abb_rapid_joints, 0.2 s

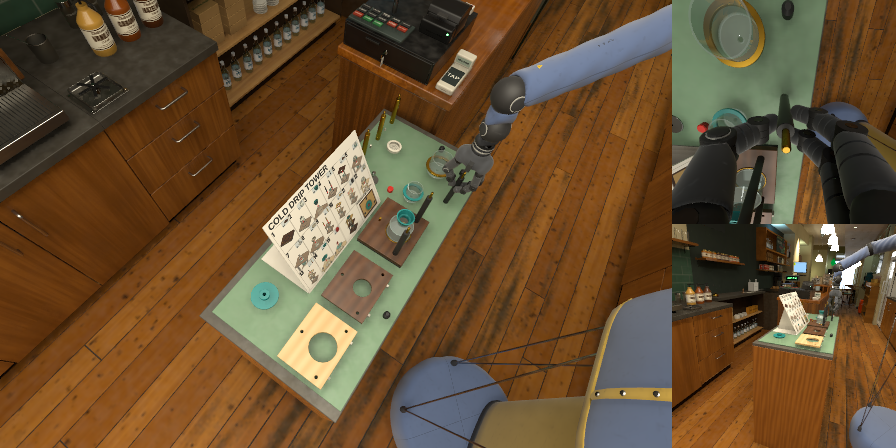R joints 94 69 -123 117 -63 -12 -45, 563 -469 975, 0 0 -100, -100 0 0, 7, tips 0 -17 176, 15 17 178, -15 8 176. Torso joints 929. Base. Camera 583 354 1910, 21 -43 -88, -83 -56 8
MoveAbsJ [94.0,68.7,-122.6,117.0,-63.2,-11.7,-44.7], vmax, fine, tool0;
g_MoveTo 6.6;
Set_thumb [0.0,-16.7,176.1];
Set_index [15.2,17.3,177.8];
Set_middle [-15.2,7.6,176.4];
Set_torso [929.2];
Set_base [0.0,0.0,0.0];

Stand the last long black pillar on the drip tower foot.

MoveAbsJ [94.2,68.7,-122.5,117.1,-63.4,-11.6,-44.6], vmax, fine, tool0;
g_MoveTo 0.0;
Set_thumb [0.0,-13.2,174.9];
Set_index [15.2,12.5,176.0];
Set_middle [-15.2,7.4,176.2];
